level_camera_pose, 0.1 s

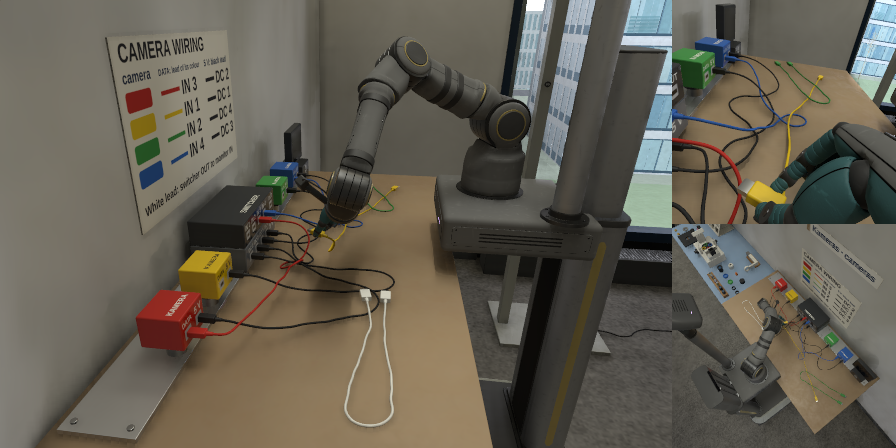R -30 401 865, -50 82 28, 47 0 88, 4, tips 14 28 104, 13 51 106, 6 38 52. Base. Camera 495, 0 41 91, 100 -1 0
R493600466450582528547500588004t500500500i500500500m500500500 B500500500

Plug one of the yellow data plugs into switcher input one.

R486600464445582516527500596000t500511497i502489496
